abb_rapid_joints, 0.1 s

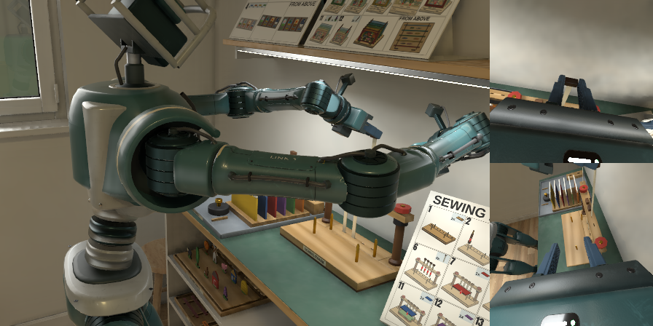R joints 90 43 -81 62 137 -84 -76, 563 -185 300, -7 79 -60, 99 10 1, 47. L joints 90 8 -79 88 28 -91 78, 616 -14 345, 88 9 -47, 9 -100 -1, 25. Torso joints 447. Base. Camera -128 -950 615, 37 88 -30, 92 -38 2
T_ROB_R: MoveAbsJ [90.3,43.0,-81.5,61.8,137.3,-84.4,-76.4], vmax, fine, tool0;
T_ROB_R: g_MoveTo 47.1;
T_ROB_L: MoveAbsJ [90.3,8.2,-79.5,87.7,28.3,-90.7,77.9], vmax, fine, tool0;
T_ROB_L: g_MoveTo 24.8;
Set_torso [447.0];
Set_base [0.0,0.0,0.0];

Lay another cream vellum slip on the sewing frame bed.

T_ROB_L: MoveAbsJ [90.1,8.3,-79.6,87.8,28.0,-90.6,78.1], vmax, fine, tool0;
T_ROB_L: g_MoveTo 0.0;
Set_base [0.0,0.1,0.0];
